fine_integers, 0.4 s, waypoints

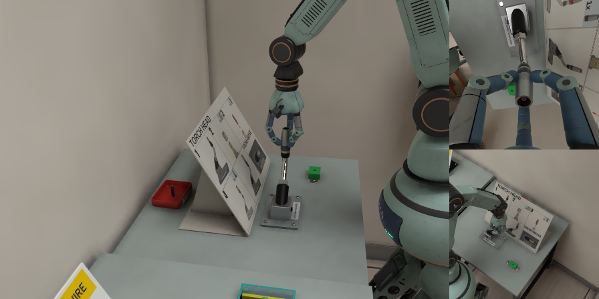R 307 -160 196, 0 0 -100, 60 -80 0, 20, tips 0 -18 146, 15 9 146, -15 9 146. Base. Camera 466 945 722, 1 -90 -44, -100 1 -4
30710,-15987,19555,-29798,-9876,23,1993,0,-1809,14641,1548,926,14605,-1540,886,14649,0,0,0

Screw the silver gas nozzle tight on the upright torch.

30700,-15991,19643,-30958,5151,14,499,0,-644,14087,135,117,13844,-124,-50,13819,-5,-3,-2
